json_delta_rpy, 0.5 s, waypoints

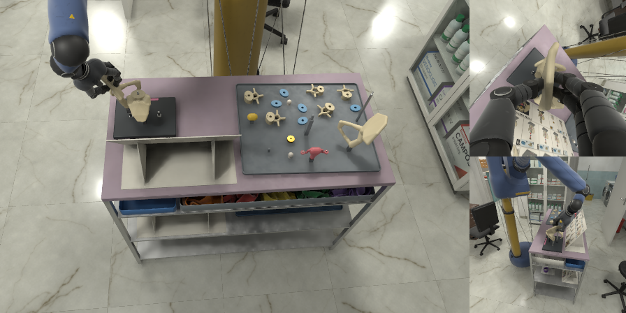R 132 -890 1118, -23 45 -86, -2 88 47, 7, tips 0 -16 176, 15 14 178, -15 14 178. Base. Camera 1033 -1204 2159, -34 38 -86, 66 75 6

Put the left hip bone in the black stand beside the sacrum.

{"arm": {"position": {"x": 0.2, "y": -0.2, "z": -3.7}, "rotation": {"roll": 0.6, "pitch": 0.7, "yaw": 0.5}, "grip": 0.00, "thumb": {"thumb_x": 0.0, "thumb_y": 19.9, "thumb_z": -9.0}, "index": {"index_x": 0.0, "index_y": -15.7, "index_z": -6.7}, "middle": {"middle_x": 0.0, "middle_y": -15.3, "middle_z": -6.5}}}
